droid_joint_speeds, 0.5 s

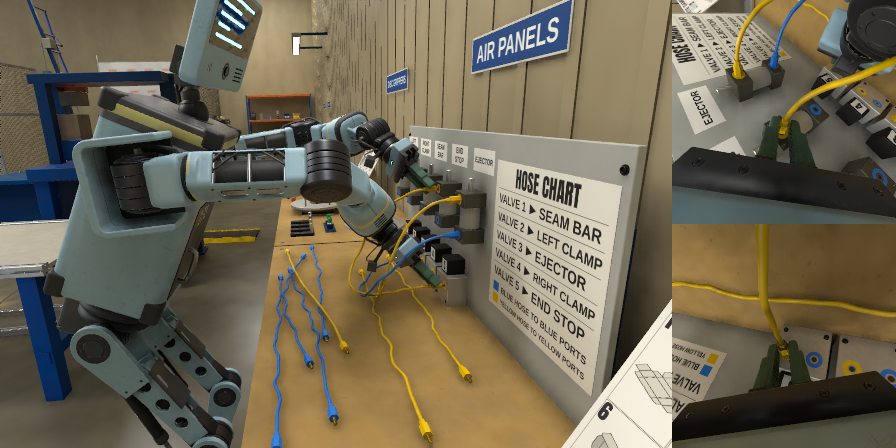R joints 119 9 -125 79 -128 70 -101, 659 -125 59, 63 -33 -70, -1 90 -44, 14. L joints 123 17 -92 80 -101 41 -94, 661 -58 287, 54 -59 -61, -2 71 -70, 14. Torso joints 423. Base. Camera 331 -1044 466, 10 96 -26, 99 -11 -3

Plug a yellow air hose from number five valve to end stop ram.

[-0.04, -0.04, 0.01, -0.17, 0.03, -0.07, -0.10, 1.00, -0.03, -0.07, 0.03, -0.19, 0.10, 0.00, -0.18, 1.00, 0.000, 0.000, 0.000, 0.000]
